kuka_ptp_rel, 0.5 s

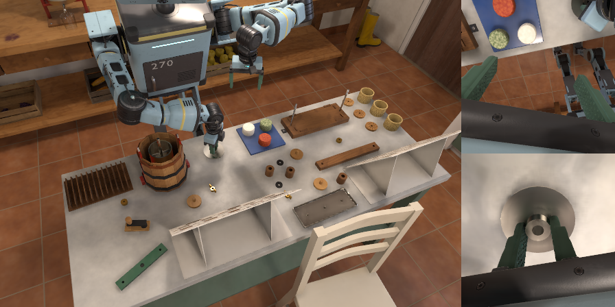R joints 100 1 -105 85 80 -74 38, 417 66 26, 0 0 -100, -75 66 0, 30. L joints 141 53 -104 127 -68 89 46, 367 221 298, 0 0 -100, -42 -91 0, 100. Torso joints 457. Base. Camera 1262 -232 1094, -58 26 -78, 38 93 3

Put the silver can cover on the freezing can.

R: PTP_REL {A1 4.49, A2 1.84, A3 4.27, A4 4.80, A5 3.40, A6 -4.79, A7 1.35}
R: GRIP(0.3)
